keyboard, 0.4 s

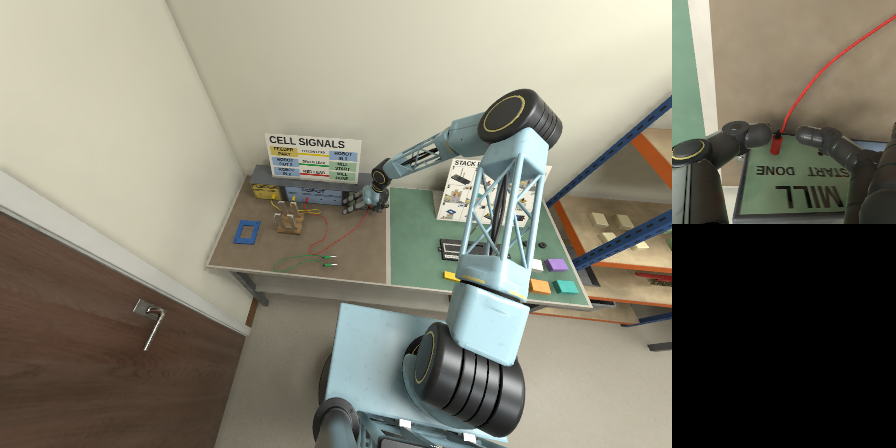R 160 948 703, -11 99 9, -99 -11 -3, 24, tips 0 -25 158, 30 124 158, 0 22 160, -30 121 160. Camera 1008, 0 84 55, 100 0 0

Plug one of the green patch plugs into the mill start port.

> a45 r8 s45 k1 e17 l1 z26 thumb 0 -14 4 middle 0 14 4
